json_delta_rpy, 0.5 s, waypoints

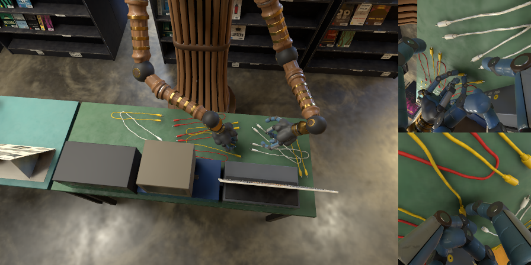R 587 228 819, 2 44 -90, 4 90 44, 0, tips 0 15 156, 17 -1 179, 0 -24 112, -19 0 179. L 576 390 909, -11 -58 -81, 15 79 -59, 9, tips 0 55 179, 97 0 179, 0 26 114, -36 0 179. Base. Camera 1098 122 2061, -41 -6 -91, -9 100 -3

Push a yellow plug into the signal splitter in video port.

{"right": {"position": {"x": 0.0, "y": 0.1, "z": -0.9}, "rotation": {"roll": -0.1, "pitch": 0.0, "yaw": -0.1}, "thumb": {"thumb_x": 0.0, "thumb_y": 4.1, "thumb_z": -6.4}, "index": {"index_x": 11.9, "index_y": 0.3, "index_z": 0.7}, "middle": {"middle_x": 0.0, "middle_y": -1.9, "middle_z": 1.5}, "ring": {"ring_x": -13.7, "ring_y": -2.5, "ring_z": 0.1}}, "left": {"position": {"x": -0.1, "y": 0.0, "z": 0.1}, "thumb": {"thumb_x": 0.0, "thumb_y": -0.1, "thumb_z": 0.0}, "index": {"index_x": 0.1, "index_y": 0.0, "index_z": -0.1}, "middle": {"middle_x": 0.0, "middle_y": 0.2, "middle_z": 0.2}, "ring": {"ring_x": -0.4, "ring_y": 0.0, "ring_z": 0.3}}, "base": {"forward": -0.1, "left": 0.0, "turn_left": 0.0}}
